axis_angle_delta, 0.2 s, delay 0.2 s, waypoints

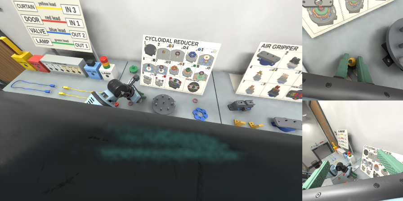R 334 -262 1355, 55 83 -11, 82 -56 -11, 110. L 456 127 869, 42 -45 -79, -73 -68 0, 19. Base. Camera 77 12 1429, 53 9 -84, 17 -99 0

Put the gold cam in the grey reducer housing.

right position: 0.0 0.0 0.0; rotation: -0.32 0.72 0.62 0.1
left position: 0.0 0.0 1.1; rotation: 0.01 -0.07 1.00 0.9; gripper: 0.0
base: 0.0 0.0 0.0
